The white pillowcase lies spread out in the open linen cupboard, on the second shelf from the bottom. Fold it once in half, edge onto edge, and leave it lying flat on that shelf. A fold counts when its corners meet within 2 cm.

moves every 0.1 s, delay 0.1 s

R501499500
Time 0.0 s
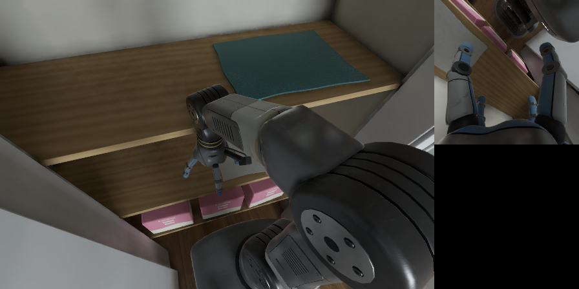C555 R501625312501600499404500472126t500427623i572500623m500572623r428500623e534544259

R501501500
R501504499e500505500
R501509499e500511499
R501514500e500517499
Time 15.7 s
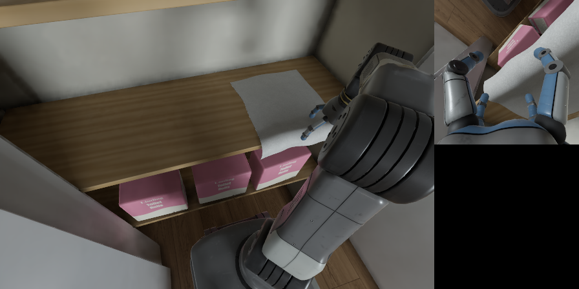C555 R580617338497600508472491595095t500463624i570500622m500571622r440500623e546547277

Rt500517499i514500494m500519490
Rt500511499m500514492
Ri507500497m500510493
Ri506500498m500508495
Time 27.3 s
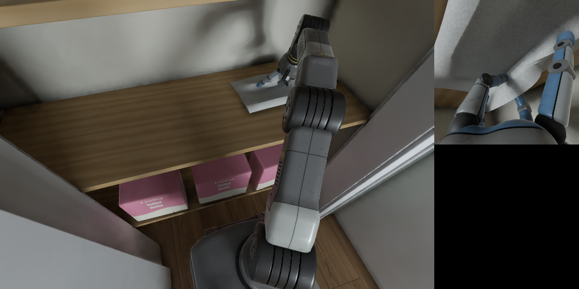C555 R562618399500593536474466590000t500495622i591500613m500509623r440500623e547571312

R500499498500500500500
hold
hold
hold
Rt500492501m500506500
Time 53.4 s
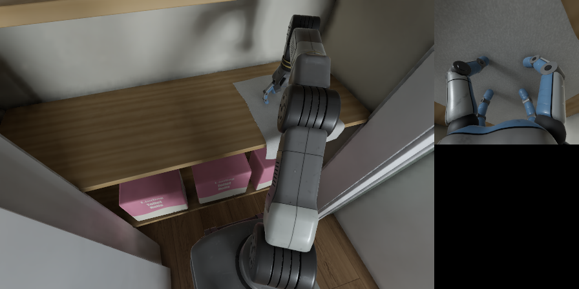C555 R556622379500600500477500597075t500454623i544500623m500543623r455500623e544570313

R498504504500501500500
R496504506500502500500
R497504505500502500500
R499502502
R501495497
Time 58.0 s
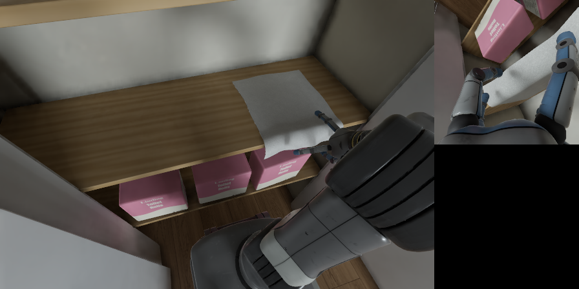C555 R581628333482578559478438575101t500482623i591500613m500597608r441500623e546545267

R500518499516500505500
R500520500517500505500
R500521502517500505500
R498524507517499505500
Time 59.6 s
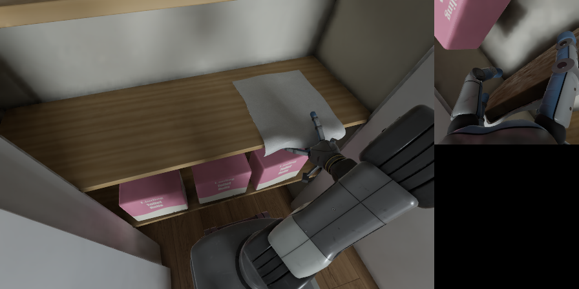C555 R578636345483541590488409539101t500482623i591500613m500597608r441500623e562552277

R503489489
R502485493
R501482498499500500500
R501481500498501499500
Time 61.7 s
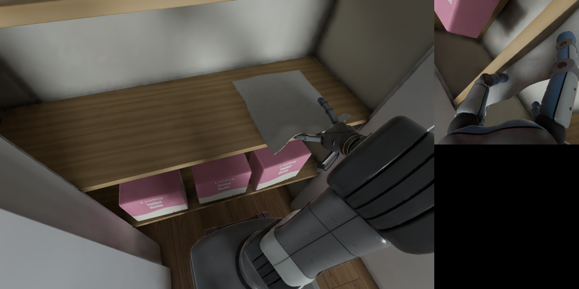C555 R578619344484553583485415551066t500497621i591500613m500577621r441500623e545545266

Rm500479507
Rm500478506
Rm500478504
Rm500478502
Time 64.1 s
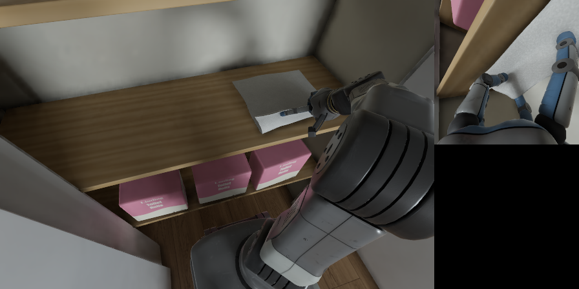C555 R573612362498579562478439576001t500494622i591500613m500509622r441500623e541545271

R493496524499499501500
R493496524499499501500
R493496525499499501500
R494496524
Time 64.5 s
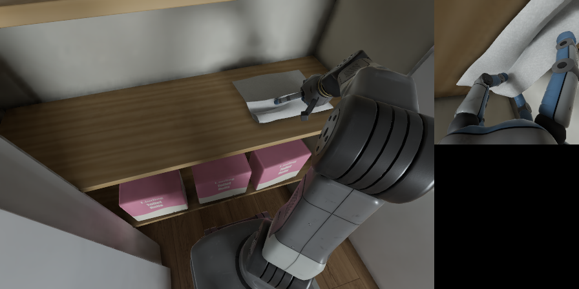C555 R570611372496580560477441577001t500494622i591500613m500509622r441500623e544547279

R495497520499500501500
R496498514
R498499507
hold
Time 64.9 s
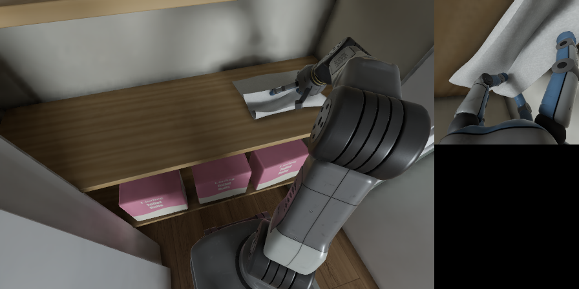C555 R568610378496581559478442578001t500494622i591500613m500509622r441500623e545549284

R500498500
hold
hold
hold
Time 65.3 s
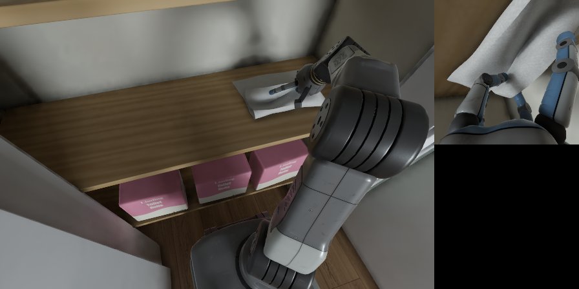C555 R568610379496581559478442578001t500494622i591500613m500509622r441500623e545549284

hold
hold
hold
hold
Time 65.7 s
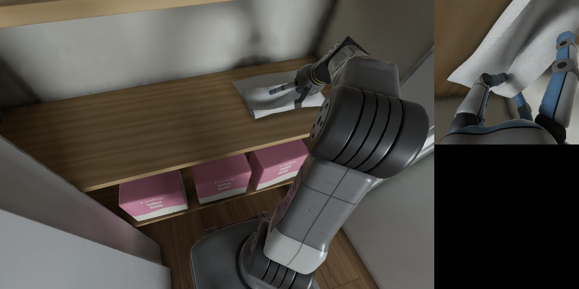C555 R568610379496581559478442578001t500494622i591500613m500509622r441500623e545549284

hold
hold
hold
hold
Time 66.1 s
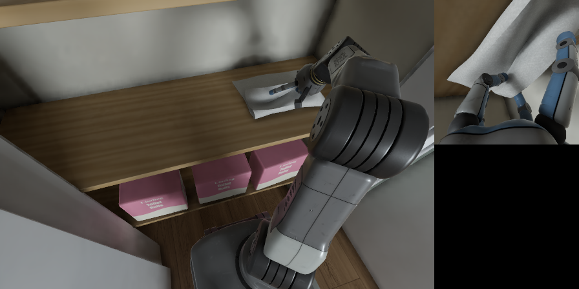C555 R568610379496581559478442578001t500494622i591500613m500509622r441500623e545549284

hold
hold
hold
hold
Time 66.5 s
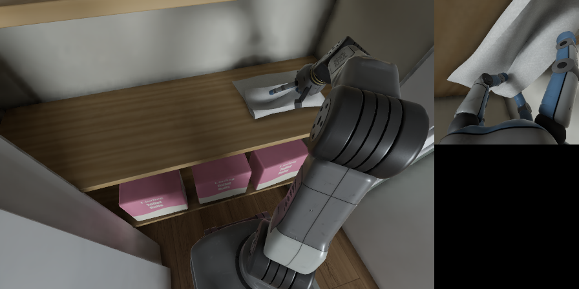C555 R568610379496581559478442578001t500494622i591500613m500509622r441500623e545549284

hold
R503497492503499501500
R505495483506499502500
R508495473509499504500
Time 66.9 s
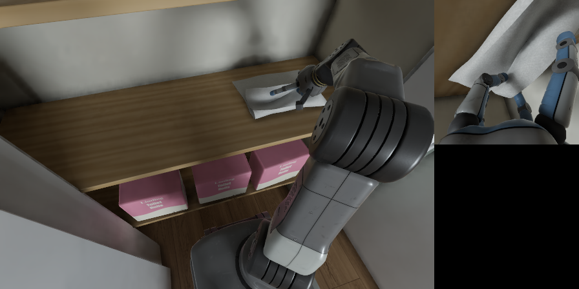C555 R569609375494578563478438575001t500494622i591500613m500509622r441500623e544548280

R510497467511499504500
R511500464512499504500
R510503463513499504500
R510508464512499504500
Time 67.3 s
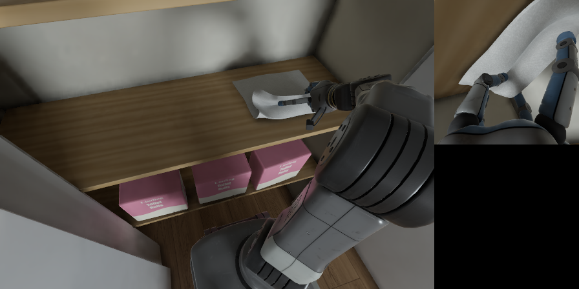C555 R573609359487562578482422560001t500494622i591500613m500509622r441500623e542545269

R510512466511499504500
R509516469509499503500
R508518473506499502500
R506516479503499501500
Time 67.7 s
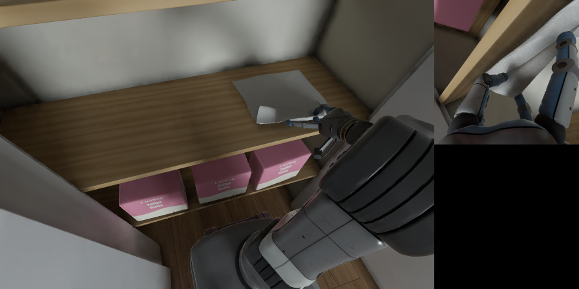C555 R577616346484551585486414549001t500494622i591500613m500508622r441500623e543545266

R505512486502500501500
R502506493
hold
R500500500
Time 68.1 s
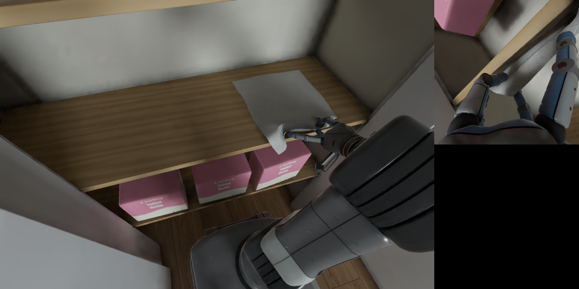C555 R578618344484549585486413548001t500494623i591500613m500508622r441500623e545545267

hold
hold
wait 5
Rt500493501m500509500
hold
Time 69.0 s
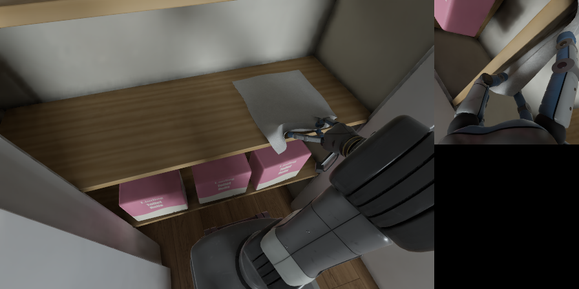C555 R578618344484550585486413548005t500492623i591500613m500510621r441500623e545545267

Rm500521507
Rt500497500m500520506
Rm500521505
Rm500522502
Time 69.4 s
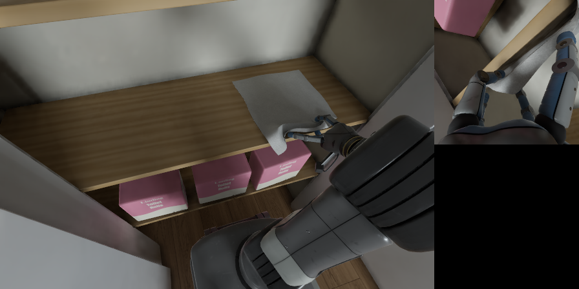C555 R578618344484550585486413548029t500487623i591500613m500529627r441500623e545545267

Rm500522501
Rm500522499
Rm500522497
Rm500522495
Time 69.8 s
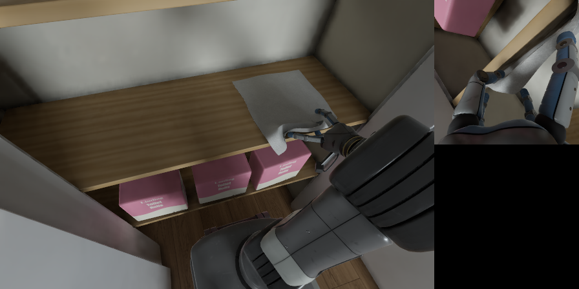C555 R578618344484550585486413548055t500487623i591500613m500555628r441500623e545545267

Rm500518495
hold
R501499499
R502501493497499500500
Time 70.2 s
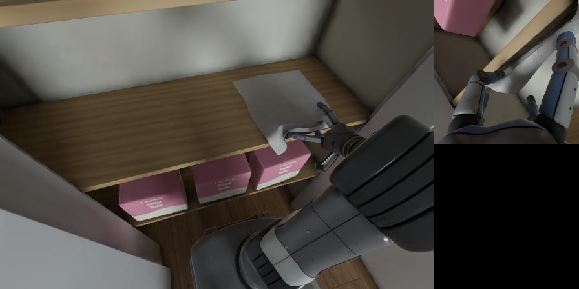C555 R578619343483550585486414548072t500487623i591500613m500572623r441500623e545545267

R504502486495498500500
R506501481492497500500
R507500480488496499500
R506497483486496498500
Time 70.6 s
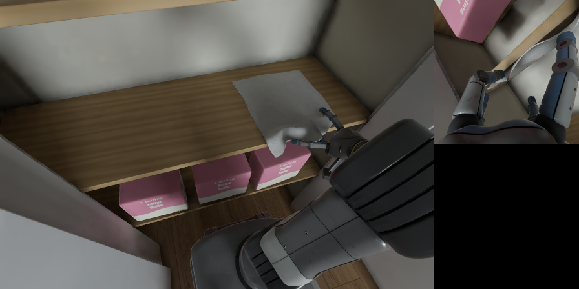C555 R580620335480562576482422560072t500487623i591500613m500572623r441500623e544545265

R504495487486498498500
R503494493488499498500
R502494497492499498500
R501496499496499499500
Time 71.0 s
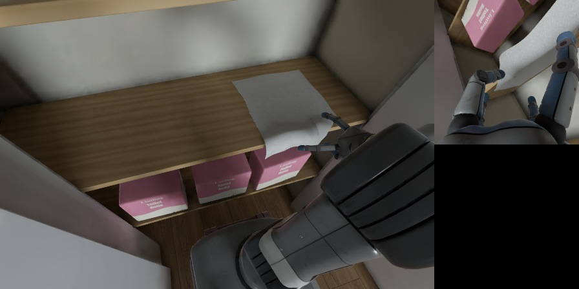C555 R582618332481574564479433571072t500487623i591500613m500572623r441500623e542544264

hold
R500499500
hold
hold
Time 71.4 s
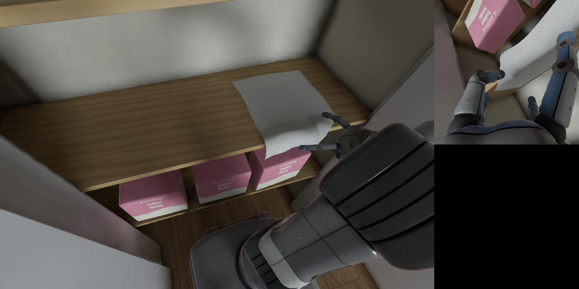C555 R581618332481574564479433571072t500487623i591500613m500572623r441500623e541544264

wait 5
Rt500482500i488500508m500494501r514500500
Rt500481501i483500509m500489503
Rt500480501i480500511m500489503
Rt500481500i481500508m500489502
Rt500486499i484500505m500492500
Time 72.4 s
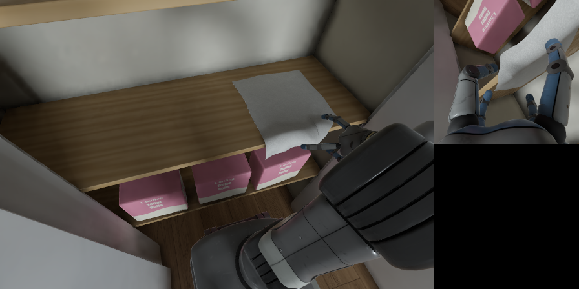C555 R581618332481574564479433571083t500467624i574500622m500563626r454500623e541544264

Rm500493500
Ri492500501m500494499r501500500
Ri493500500m500493499
Ri493500500m500493499
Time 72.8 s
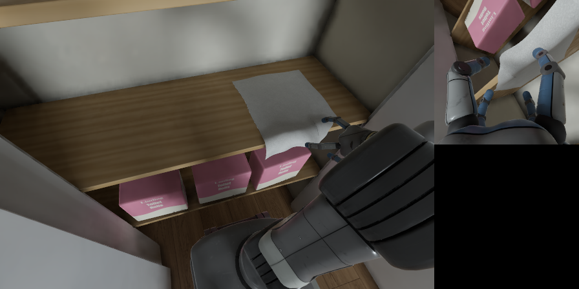C555 R581618332481574564479433571085t500455623i560500626m500554625r455500623e541544264

Ri493500499m500493498
Ri493500499m500494498
Ri493500499
R500499500499500500500i493500498
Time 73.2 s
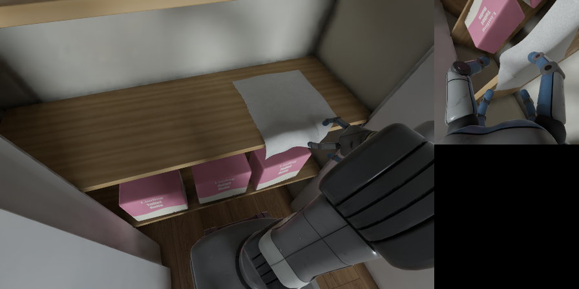C555 R581618332481574564479433571077t500455623i551500625m500545623r455500623e541544264

R500495500497500499500i494500498
R500491501494500498500
R499487503491500498500
R498485506488500497500
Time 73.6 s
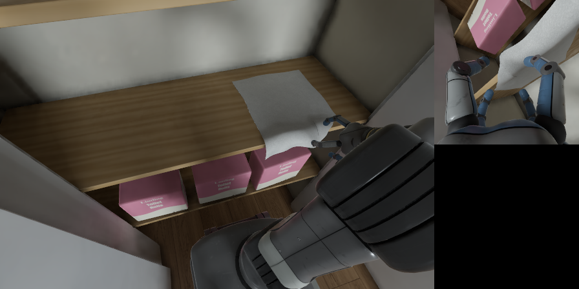C555 R581615332482579559477439576076t500455623i545500623m500544623r455500623e540544263

R497486509486500496500
R495487511485500495500
R494492515484500495500
R492496521483500496500
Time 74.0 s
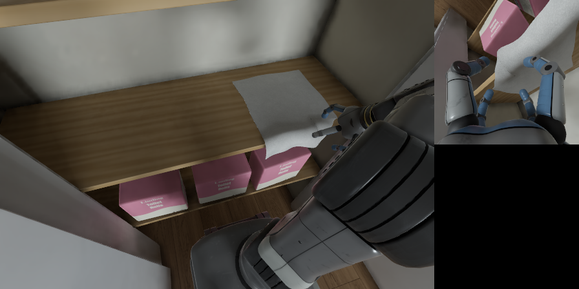C555 R580610336489592536473462589076t500455623i544500623m500544623r455500623e541544267

R488499531484500496500
R483499539485500496500
R481500544487500496500
R480502546490500497500
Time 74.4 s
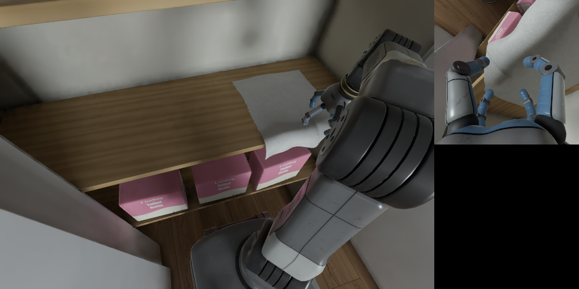C555 R573610352496599513471486595076t500455623i544500623m500544623r455500623e546549284

R480505546493500498500
R481509545496500499500
R482511544497500499500
R484513541497500499500
